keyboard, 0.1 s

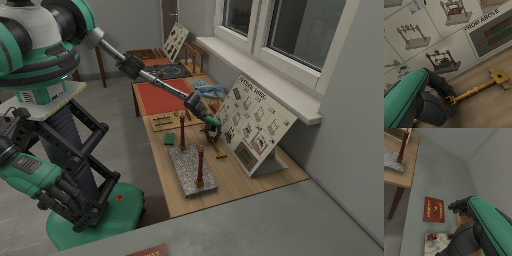R -305 439 335, 0 100 0, 99 0 -15, 96, tips 15 -12 123, 21 106 124, 4 106 125, -13 107 122, -28 104 102. L 105 678 867, -2 98 -21, -95 -9 -31, 11, tips 15 -34 124, 24 -59 126, 6 -60 125, -10 -40 60, -21 -40 54. Base. Camera 697, 1 58 82, 100 -1 0

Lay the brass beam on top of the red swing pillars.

L> r7 x11 thumb 0 2 1 index 0 -1 1 middle 0 -1 1 little 0 -1 -1
